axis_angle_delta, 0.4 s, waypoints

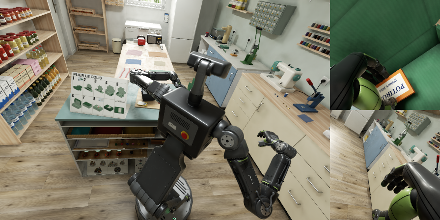R 391 -342 1013, 36 21 -91, 78 45 42, 47, tips 15 16 125, 21 77 125, 4 78 125, -12 78 121, -28 80 109. L 419 317 955, 0 -1 -100, -77 63 0, 39, tips 15 -19 125, 21 -73 125, 5 -73 126, -13 -71 121, -28 -69 109. Base. Camera -546 -270 1701, 61 47 -63, 68 -72 12

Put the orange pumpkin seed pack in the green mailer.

right position: 0.0 0.0 0.0; gripper: 4.7; thumb: 0.0 0.0 -0.1; middle: 0.0 -0.1 0.0; ring: 0.0 0.0 0.0; little: 0.0 0.0 0.0
left position: 0.0 0.0 -1.8; rotation: 0.11 0.00 -0.99 3.9; gripper: 2.5; thumb: 0.2 -1.9 -0.4; index: 0.0 1.0 -0.2; middle: 0.0 0.5 -0.1; ring: 0.0 0.1 0.0; little: 0.0 0.0 0.0
base: 0.0 0.0 0.0
